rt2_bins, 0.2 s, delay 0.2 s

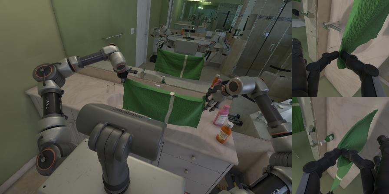R 668 -259 367, 58 33 -74, -72 -22 -66, 0, tips 0 -8 145, 23 78 145, 0 7 147, -23 78 145. L 667 297 367, 65 17 -74, -73 -13 -67, 0, tips 0 9 145, 23 -84 143, 0 -9 148, -23 -78 145. Base. Camera -83 -101 795, 78 24 -57, 34 -94 7

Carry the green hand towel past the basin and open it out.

0 128 128 128 128 128 128 255 128 128 128 128 128 128 128 128 128 128 128 128 128 128 128 128 128 128 255 128 128 128 128 128 128 128 128 128 128 128 128 128 128 128
